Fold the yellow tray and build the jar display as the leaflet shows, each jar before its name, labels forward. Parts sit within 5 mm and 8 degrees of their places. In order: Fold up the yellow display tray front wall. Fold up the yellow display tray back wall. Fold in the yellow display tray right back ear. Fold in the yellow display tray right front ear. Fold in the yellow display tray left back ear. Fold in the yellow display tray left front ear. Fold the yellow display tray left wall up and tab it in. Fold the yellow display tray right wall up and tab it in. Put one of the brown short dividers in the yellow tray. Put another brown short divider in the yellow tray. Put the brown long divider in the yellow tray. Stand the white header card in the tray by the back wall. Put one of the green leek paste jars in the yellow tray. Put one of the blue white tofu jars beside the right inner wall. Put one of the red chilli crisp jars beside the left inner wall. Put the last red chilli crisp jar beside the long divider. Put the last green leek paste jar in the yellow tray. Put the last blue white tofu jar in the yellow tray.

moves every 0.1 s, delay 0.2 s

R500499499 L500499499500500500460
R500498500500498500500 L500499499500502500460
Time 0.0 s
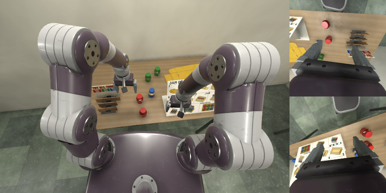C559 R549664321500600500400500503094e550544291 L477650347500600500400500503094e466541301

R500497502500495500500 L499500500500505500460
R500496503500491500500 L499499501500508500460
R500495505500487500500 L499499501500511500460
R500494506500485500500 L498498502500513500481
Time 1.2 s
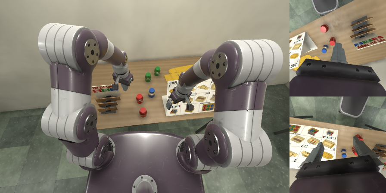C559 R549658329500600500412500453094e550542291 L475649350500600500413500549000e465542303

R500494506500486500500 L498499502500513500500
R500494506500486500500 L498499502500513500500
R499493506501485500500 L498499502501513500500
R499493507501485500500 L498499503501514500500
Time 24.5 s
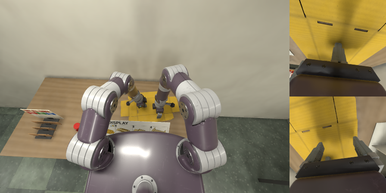C559 R529718344500600505507505400094e533593326 L505726359534594503493499600000e477608331

R497505491500499500500
R498507491 L500510498
R498508492500499501500
R497509493
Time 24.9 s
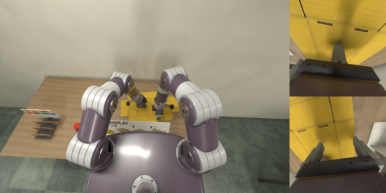C559 R528720340500600505508505400094e532595323 L505726359534594503493499600000e477608331

R497509495
R498509497
R499508498
R499507499
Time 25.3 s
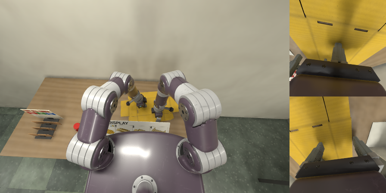C559 R527724337499600505509505400094e531599322 L505726358534594503493499600000e477608331

R499505500
R499503501
R500502501
R500501501
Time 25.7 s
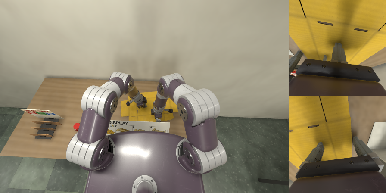C559 R526726337499600505509505400094e531601322 L505726358534594503493499600000e477608331

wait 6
R500500501
hold
R500500501
hold
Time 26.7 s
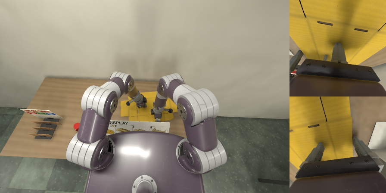C559 R526727337499600505509505400094e531601322 L505726358534594503493499600000e477608331

hold
R500501500
R501502500
R500502501
R500503502
R500503503500499500500
hold
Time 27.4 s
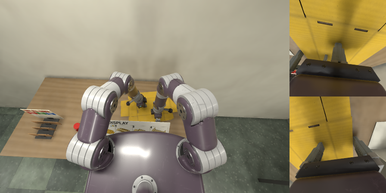C559 R526727338499600504508504400094e531601323 L505726358534594503493499600000e477608331

R500502504
hold
hold
hold
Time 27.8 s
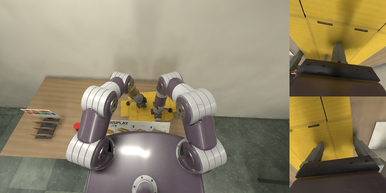C559 R526727338499600503509503400094e530601324 L505726359534594503493499600000e477608331

L500511498
hold
hold
R500501504
R500500505
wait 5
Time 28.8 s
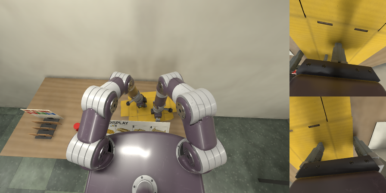C559 R526727338499600504509504400094e530601324 L505726359534594503493499600000e477608331

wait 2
R499500506502500500500
R499499507503500500500
R498499509
R498500510
R498499510
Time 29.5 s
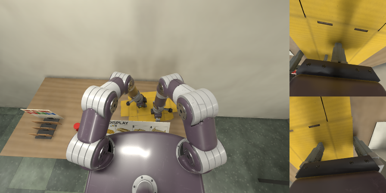C559 R526727338500600505509505400094e531602322 L505726359534594504493499600000e477608331

R498498509503500501500
R497497508
R497496508502500501500
R498494508
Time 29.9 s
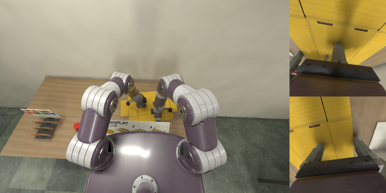C559 R526727339500600505509505401094e531602321 L505726359534594504492499600000e477608331

R498494508
R498495508
R498496508
hold
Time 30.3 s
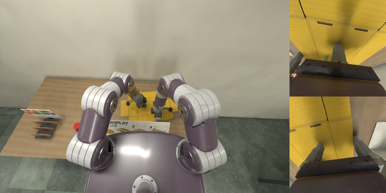C559 R526725339500600505509505401094e531600321 L505726359534594504492499600000e477608331

hold
R498498507
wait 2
R498495508
R498493509
